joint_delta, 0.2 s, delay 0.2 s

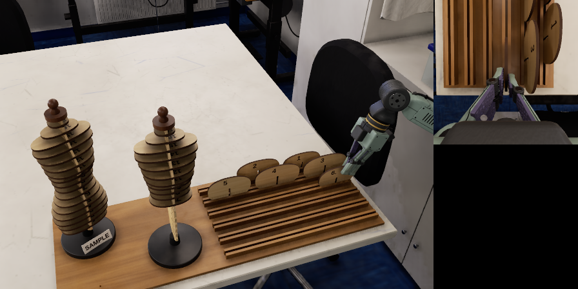R joints 12 88 -63 103 105 -97 -27, 564 358 74, -20 32 -93, 85 52 0, 8. Torso joints 617. Base. Camera -487 493 950, 76 18 -62, 23 -97 0

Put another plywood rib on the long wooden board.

R499505505495506494501511 B500500500
